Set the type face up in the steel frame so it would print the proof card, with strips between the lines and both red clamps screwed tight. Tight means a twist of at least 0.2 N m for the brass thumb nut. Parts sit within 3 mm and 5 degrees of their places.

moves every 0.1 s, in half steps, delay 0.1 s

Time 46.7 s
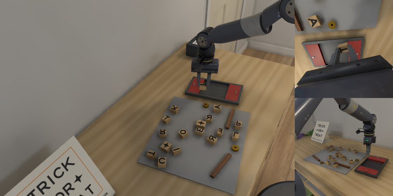C539 R550668479500600500401500514029e605564434

R558498523500426500500
R555496522500426500500
R557498521500426500500
R557498521500426500500
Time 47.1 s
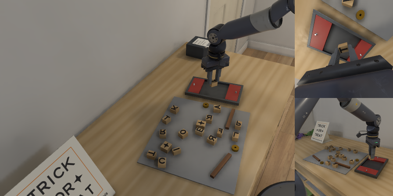C539 R562668485500600500409500459029e611560437

R557498521500428500500
R553500521502430499500
R547504519502436499500
R534512511500454500500
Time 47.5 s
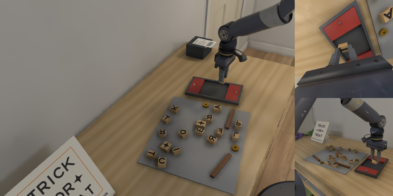C539 R574668490500600500443500418029e617557439

R522516507500472500500
R512512504500488500500
R504504500500496500500
R502500499
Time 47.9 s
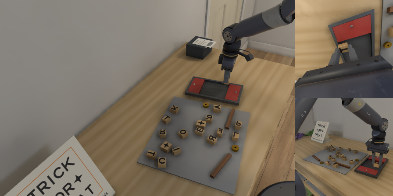C539 R578671491500600500460500409029e619558441

hold
hold
R502508499
R502518499
R502526499
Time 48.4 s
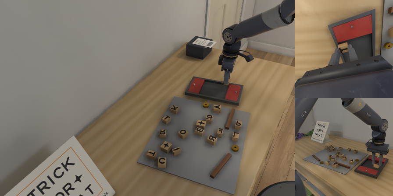C539 R578673491500600500460500408029e619559442

R502528499
R504520500
R507508502
R509502501
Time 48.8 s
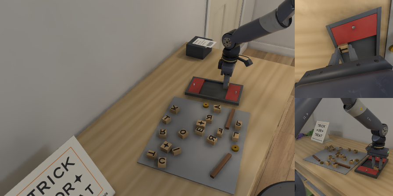C539 R578678491500600500460500408029e618561443

R509502501
hold
R504500499
hold
hold
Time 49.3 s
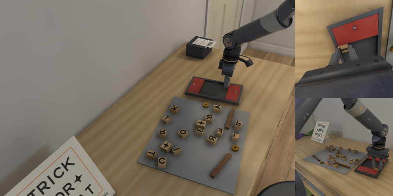C539 R579678492500600500460500409029e618561444

R504498499499500498515
R504498499499500498506
hold
hold
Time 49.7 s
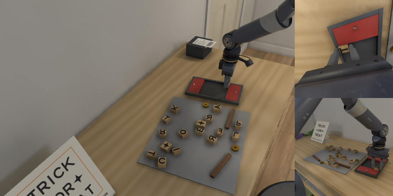C539 R579678492501600500459500409035e618561444

R502488499
R501470497
R495460481501492502500
R484462452500478500500
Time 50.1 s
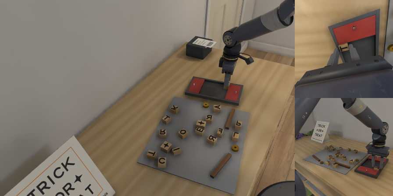C539 R579673490500600500462500408035e619558441

R475474426500468500504
R467488412500462500500
R465496406500460500500
R464498403500458500500
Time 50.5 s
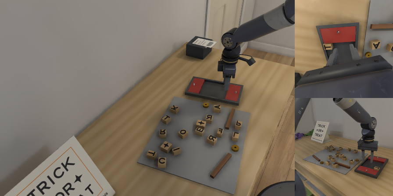C539 R573670475500600500485500401039e617553434

R464498404498456501500
R464498403498456501500
R462496403500458500500
R463498407500460500500
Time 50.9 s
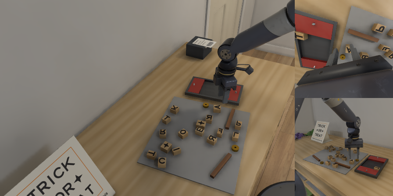C539 R564669453500600500518500402039e613549423

R463498405498458501500
R462498403498456501500
R462498403498456501500
R463498405498458501500
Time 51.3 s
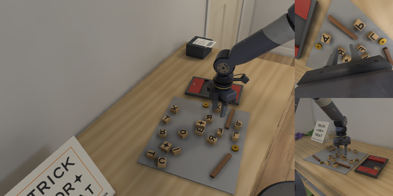C539 R556669432501600500549500413039e609548412

R465500406499460503504
R470502413501462502500
R475506428500468500500
R485512454498480501497
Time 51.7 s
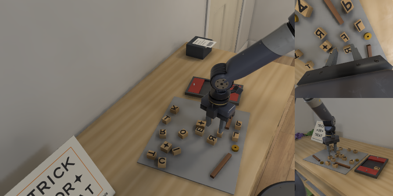C539 R548670412500600501572501431043e605549401

R494514479498490501500
R498508494
hold
hold
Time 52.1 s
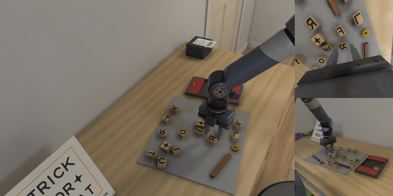C539 R546672408500600500577500436040e602551398

hold
hold
R503500501
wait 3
R503510501500498500500
R501522502
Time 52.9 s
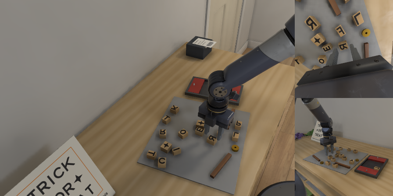C539 R546673408500600500577500436040e602551399

R501524502500498500500
R501520502
R503514501
R503506501
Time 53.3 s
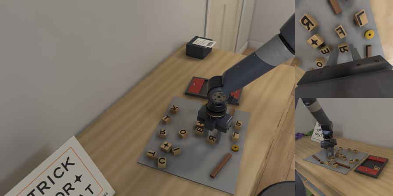C539 R546678408500600500578500437040e599554399

hold
R502498499500500500480
hold
hold
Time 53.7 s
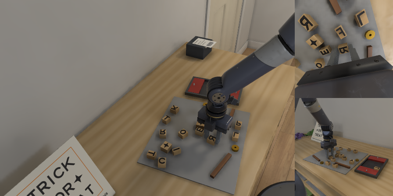C539 R546678408500600500578500437030e599554399

R503498501
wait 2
R503478501
R504458505
R510450526500510500500
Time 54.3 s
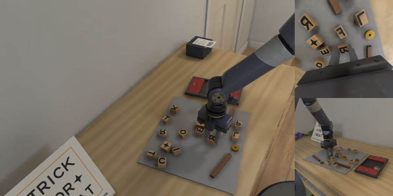C539 R546675408500600500578500437029e601552399

R517452551500522500500
R523470574500532500500
R530492591500540500500
R533500601500544500500
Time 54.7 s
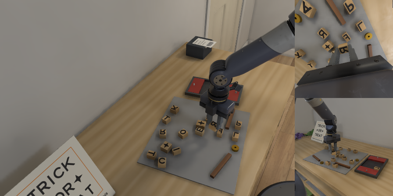C539 R549668418500600500568500426029e606548403

R535500600500544500500
R533498601502544499500
R533498601502544499500
R534500596502544499500
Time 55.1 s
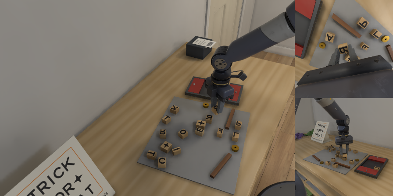C539 R556668441500600500539499408029e609549415

R534500598501544502500
R533498599501544502500
R531498600502544499500
R533498599502544499500
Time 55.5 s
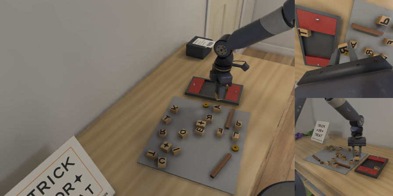C539 R564668465500600500502500400029e613553429

R534498598500544500500
R534500592500540500500
R531504584502536499500
R523512562502528499500
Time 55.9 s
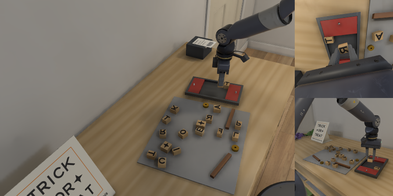C539 R570668484500600499473499404029e616557437

R513516536500516500500
R506510515500506500500
R503504503
hold
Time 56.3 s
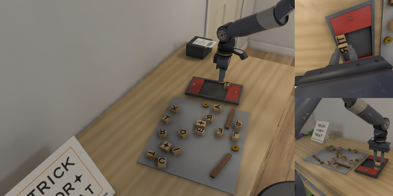C539 R573671494500600499460500408029e617561443

hold
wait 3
R501498497
hold
hold
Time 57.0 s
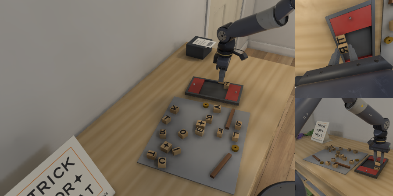C539 R573671494500600500460500408029e617561443

hold
R501508497
R501520497499500498500
R502528499
R502528499
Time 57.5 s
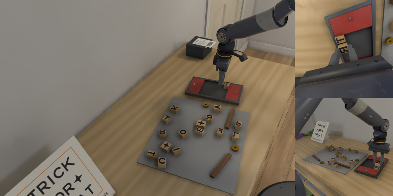C539 R573673493501600499460500408029e616562443

R504520500
R509510501
R510502503
R509500501
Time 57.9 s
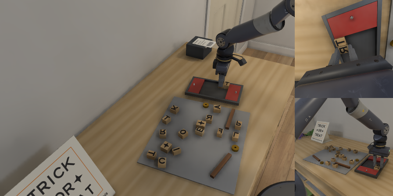C539 R573678494501600499460500408029e615565445

R506500500
R504500499
hold
hold
R503500497499500498515
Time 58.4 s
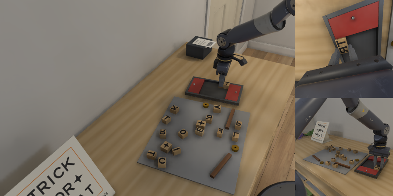C539 R574678494501600499460500408029e615565445

R504500499499500498506
hold
hold
R501486497
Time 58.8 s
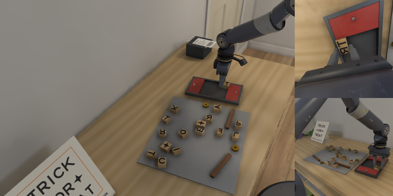C539 R574678494502600499460500409035e615565445

R501468497
R489458483500488500500
R472460455500470500500
R457472431501454502500
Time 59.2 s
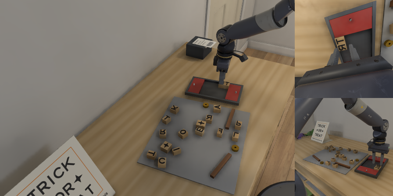C539 R572672491502600499466500406035e616562443

R448486419501444502500
R444496414498440501504
R443498410498440501500
R444500408498438501500
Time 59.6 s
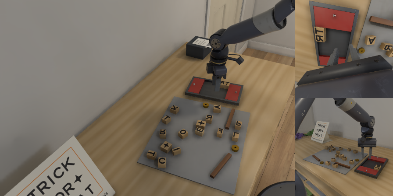C539 R560669473501600500508499400039e611557433

R446500411498438501500
R448500411498438501500
R446500407501438502500
R444498408501440502500
